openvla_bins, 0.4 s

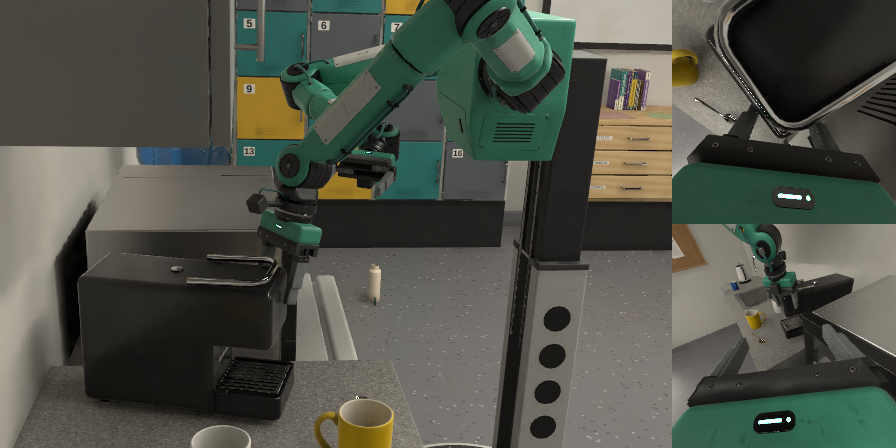R 29 -76 1607, -36 47 -81, -93 -15 33, 110. L -99 108 1351, -23 96 15, -63 -27 73, 72. Camera 712, 4 -95 -31

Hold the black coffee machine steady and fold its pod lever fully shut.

127 128 128 128 128 128 255 116 139 93 126 167 142 163
